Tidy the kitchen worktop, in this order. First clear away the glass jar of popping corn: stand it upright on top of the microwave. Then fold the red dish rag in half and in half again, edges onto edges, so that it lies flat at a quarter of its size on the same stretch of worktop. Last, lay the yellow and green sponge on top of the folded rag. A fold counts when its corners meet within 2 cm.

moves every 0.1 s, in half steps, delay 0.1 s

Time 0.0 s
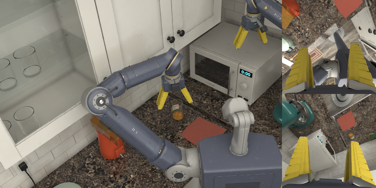C540 R610724592500600500402500482110e661703534 L510744516500600500598500518110e439688468

hold
R488514499502488498500
R467538501507470495500
R448564503514452491500
R434580502519438490500
R426586500519430488500
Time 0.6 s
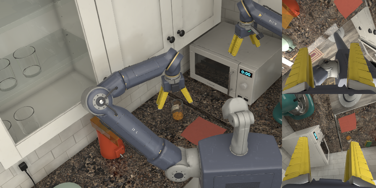C540 R601734592504600508410507456110e662707537 L510744516500600500598500518110e439688468

R424588501519426488500
R424588501519424488500
R424586501520424486500
R424584501516428481500
R420586503513434476500
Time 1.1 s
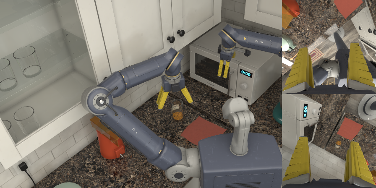C540 R581758592505596529461529412110e658720547 L510744516500600500598500518110e439688468

R417586504514436472500
R417584504515432469500
R417584504518430467500
R415584506517432469500
R417584506515436469500
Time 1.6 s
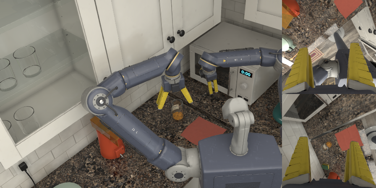C540 R558781593508588546530542414110e641726554 L510744516500600500598500518110e439688468

R419584506516440467500
R419586506519440461500
R419586506522440456500
R420584509522442456500
R420584509522444456500
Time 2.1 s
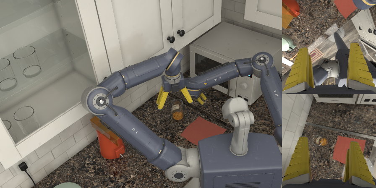C540 R536804595507577564583531454110e617732558 L510744516500600500598500518110e439688468

R426578508521448460500
R435568508518456467500
R449556507514466474500
R460544505513474480500
R474526505509482488500
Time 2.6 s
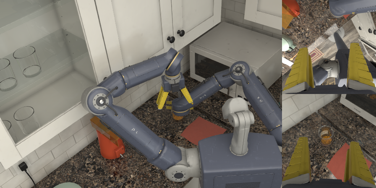C540 R518823597501564576600504496110e593740555 L510744516500600500598500518110e439688468

R489510502
hold
hold
R501502504
R502518521
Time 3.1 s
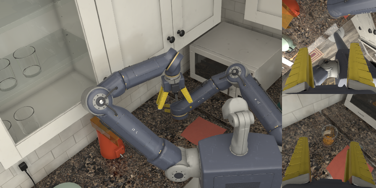C540 R516825597499562578600500501110e589742555 L510744516500600500598500518110e439688468

R500538539
R499550551
R498554555
R500552553
R500548547
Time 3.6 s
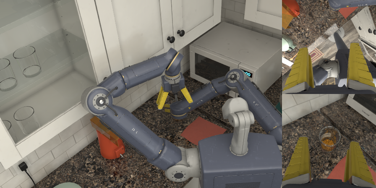C540 R516837609499563578600500501110e590752557 L510744516500600500598500518110e439688468

R500540539
R500530529
R500514516
hold
hold
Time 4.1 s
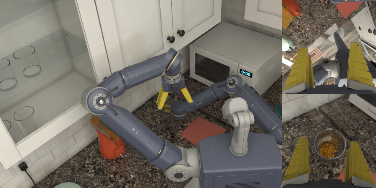C540 R516845617499563578600500501110e589763559 L510744516500600500598500518110e439688468

hold
R500500500500500500460
R500500500500500500460
R500500500500500500460
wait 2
R500500500500500500460
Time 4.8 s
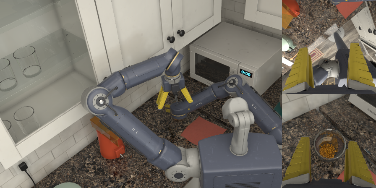C540 R516845617499562578600500501098e590763559 L510744516500600500598500518110e439688468

R500500500500500500460
R500500500500500500460
R500500500500500500490
R500500500500500498490
R500500502500500498490
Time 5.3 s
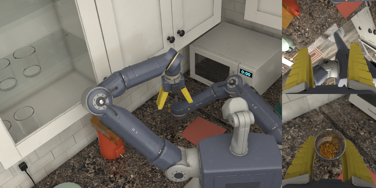C540 R516844617499563578600501501075e590763559 L510744516500600500598500518110e439688468

hold
hold
R500502500
hold
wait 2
R500474500
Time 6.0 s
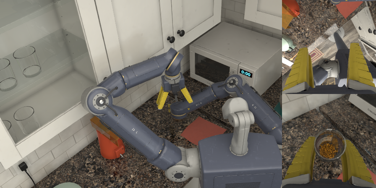C540 R516844617499563578600500501075e590763559 L510744516500600500598500518110e439688468

R504446501
R515418505500502500500e521434497
R533404509e537422498
R555400518500504500500e557420500
R571404522500504500500e569426501
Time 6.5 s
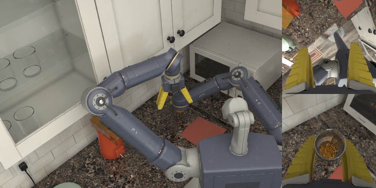C540 R521826618500562578600500500074e594750559 L510744516500600500598500518110e439688468

R578408526500506500500e576432499
R582410527500506500500e577436495
R582410527500506500500e576438490
R580410526500506500500e575440486
R580410526500506500500e572446481
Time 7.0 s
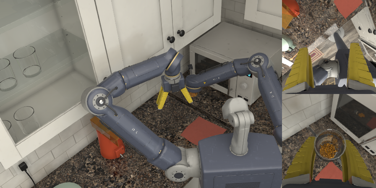C540 R542802625503562578600500496074e614732557 L510744516500600500598500518110e439688468

R580412526500506500500e570450479
R581414530500506500500
R582416535500506500500
R583422541500506500500
R586428548500506500500
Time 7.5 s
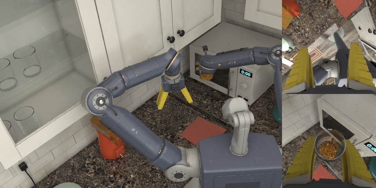C540 R565779633507563578600500490074e634720552 L510744516500600500598500518110e439688468

R586438556500508500500
R586446564500510500500
R584458574502512498500
R584470582502514498500
R581484588502514500500
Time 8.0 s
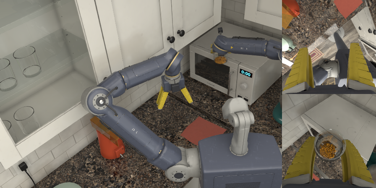C540 R588764650514563576598500482074e645718550 L510744516500600500598500518110e439688468

R576492591502512500500
R572496590502512498500
R567500585502512498500
R554512571502510498500
R541524554502508500500
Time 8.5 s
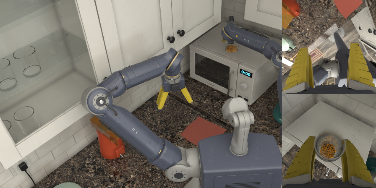C540 R608763674523563574596500471074e641728556 L510744516500600500598500518110e439688468

R522534531
R508534512
R500522502
hold
hold
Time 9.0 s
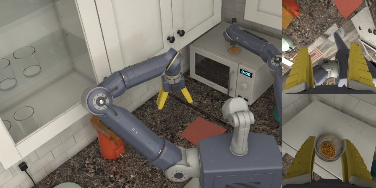C540 R613770680525562574595500468074e638736559 L510744516500600500598500518110e439688468

hold
hold
R498500500
R498504500
R500508500
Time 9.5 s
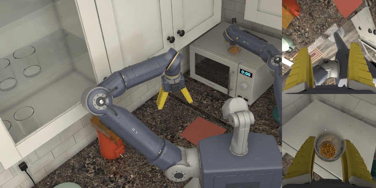C540 R612771680524563574595501468074e638736559 L510744516500600500598500518110e439688468

R500508500
R500508498
R500508498
R500498500
hold
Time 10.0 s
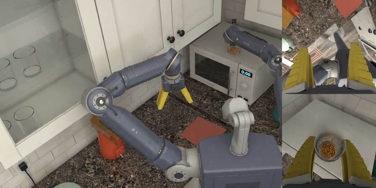C540 R613772680524562574595501468074e639737559 L510744516500600500598500518110e439688468

hold
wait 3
R500500500500500500522
hold
hold
hold
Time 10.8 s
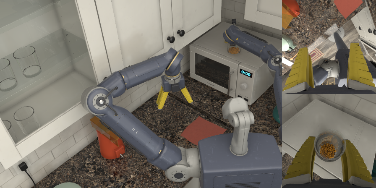C540 R613772680524563574595500468079e638737560 L510744516500600500598500518110e439688468

hold
hold
R499498496
R493486476
R484470451
